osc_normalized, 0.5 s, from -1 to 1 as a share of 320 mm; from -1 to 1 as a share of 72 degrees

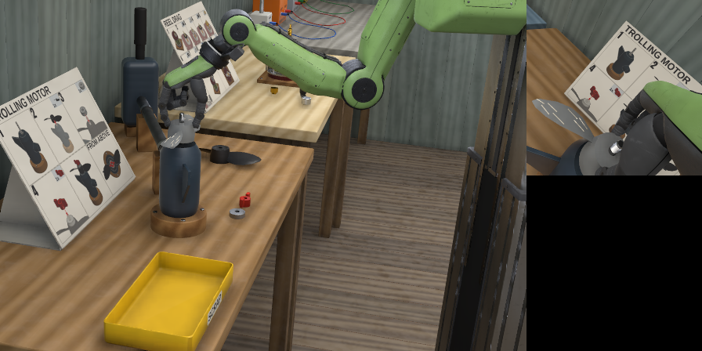R 558 -157 238, 1 3 -100, 100 -6 1, 26, tips 15 17 124, 15 73 125, 7 44 64, -10 42 57. Base. Camera 635 1413 726, -15 -92 -36, -99 14 7

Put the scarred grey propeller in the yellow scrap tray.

[-0.003, -0.005, 0.003, 0.258, -0.074, -0.340, 0.76, 0.000, 0.000, 0.000, 0.000, 0.000, 0.000, 0.000, 0.003, -0.002, 0.000, 0.003, -0.004, 0.000, 0.000, 0.000]
